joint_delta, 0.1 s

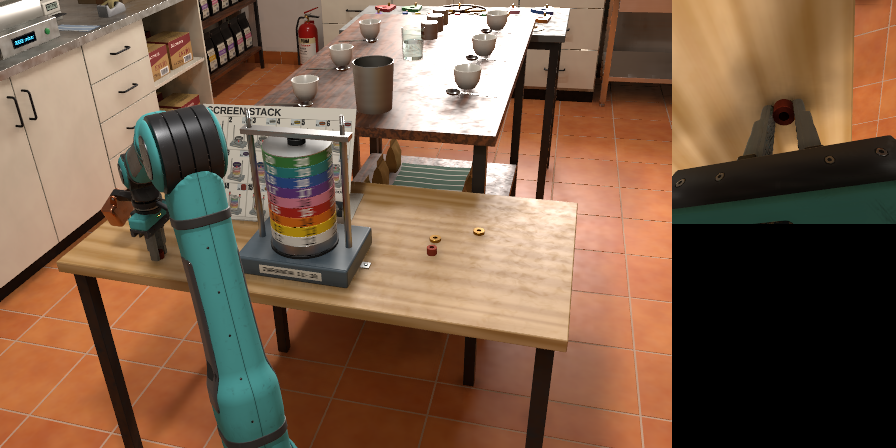R joints -69 12 107 0 60 -44, 304 628 15, 0 0 -100, -92 -40 0, 22. Base. Camera -422 -681 876, 62 61 -49, 67 -74 -6

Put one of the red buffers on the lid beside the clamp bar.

R500500497502505499478 B500500500
